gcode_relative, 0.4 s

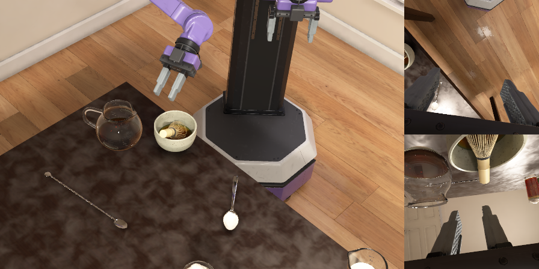R 552 -340 169, 78 -39 -48, 45 89 1, 34. L 488 -21 328, 0 0 -100, 0 100 0, 94. Camera 1863 -295 1398, -69 3 -73, 0 100 5

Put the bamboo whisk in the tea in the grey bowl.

T1 G91 G1 X-8.2 Y-45.1 Z16.1
